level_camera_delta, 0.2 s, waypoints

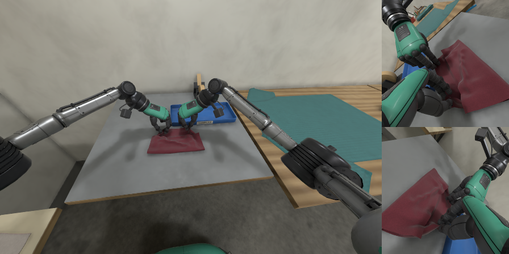R -6 396 414, -3 99 14, -99 -1 -13, 0, tips 14 38 125, 23 48 125, 6 49 126, -11 43 56, -22 42 51. L -116 416 408, 3 100 0, -99 3 -12, 5, tips 15 -35 125, 24 -57 125, 6 -53 126, -10 -40 66, -22 -39 60. Base. Camera 431, 2 69 72, 100 -3 0

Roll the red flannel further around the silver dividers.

R500500500t502520494i498493497m499491495r500500500l501499500 L504501499500500500495t500495500i500505500m500506500r500500500l500500500 B500500500
